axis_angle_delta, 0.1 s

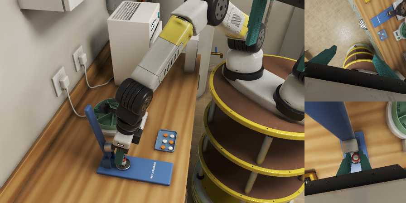R 756 -32 55, 16 -16 -97, -71 -71 0, 24. L 501 216 465, 0 0 -100, 0 -100 0, 110. Camera 957 462 716, -42 -64 -64, -83 55 -1

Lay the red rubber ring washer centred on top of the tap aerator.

right position: 0.0 0.0 -0.9; gripper: 1.6
left position: 0.0 0.0 0.0; rotation: 0.52 -0.85 0.08 0.1
